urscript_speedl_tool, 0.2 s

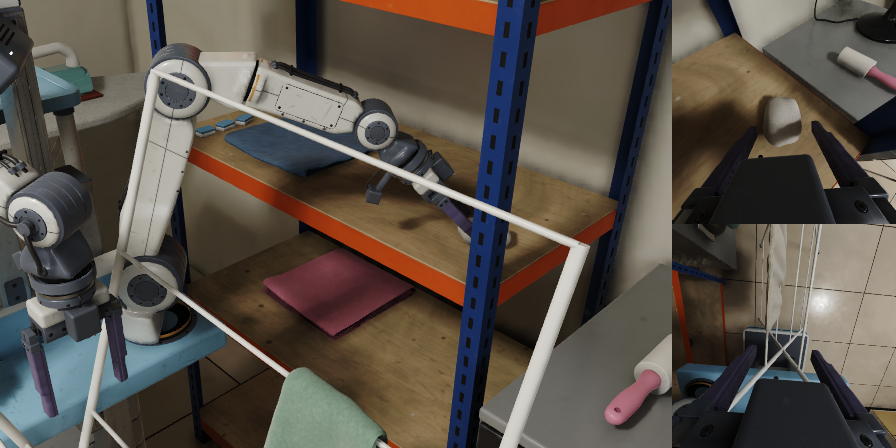R -297 602 678, 0 100 0, -72 0 -69, 80. L 228 577 1057, 68 73 6, 10 -1 -99, 80. Camera 717, 1 48 88, 100 -1 0

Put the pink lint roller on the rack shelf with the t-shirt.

speedl(in_tool([0.000, 0.000, 0.000, 0.00, 0.00, 0.00]), a=5) # right
rq_move(0) # right
speedl(in_tool([-0.090, 0.124, -0.150, -0.18, 0.06, -0.47]), a=5) # left
rq_move(7) # left
